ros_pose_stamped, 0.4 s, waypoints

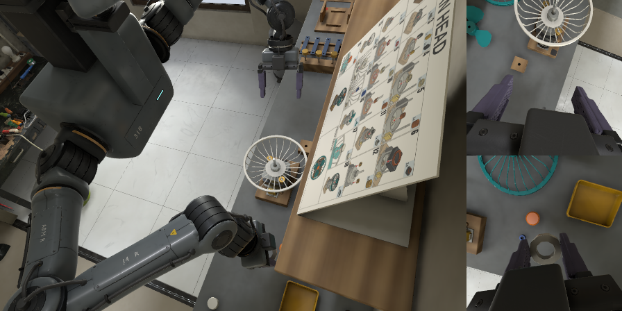R 507 -237 132, 23 12 -97, 44 -90 -1, 47. L 413 190 216, 9 -49 -87, -98 -17 0, 94. Base. Camera 631 -364 907, -34 40 -85, 91 36 -20
right_pose: {position: {x: 0.5068, y: -0.2373, z: 0.1322}, orientation: {x: -0.966, y: -0.223, z: -0.127, w: 0.033}}
right_gripper: {position: 0.0474}
left_pose: {position: {x: 0.4133, y: 0.1903, z: 0.2155}, orientation: {x: 0.740, y: -0.621, z: 0.199, w: 0.166}}
left_gripper: {position: 0.0936}
base: {forward: 0.0000, left: 0.0000, turn_left: 0.000}

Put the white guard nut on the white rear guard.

right_pose: {position: {x: 0.4723, y: -0.0856, z: 0.1754}, orientation: {x: -0.961, y: -0.245, z: -0.127, w: 0.034}}
right_gripper: {position: 0.0374}
left_pose: {position: {x: 0.4131, y: 0.1905, z: 0.2154}, orientation: {x: 0.740, y: -0.621, z: 0.199, w: 0.166}}
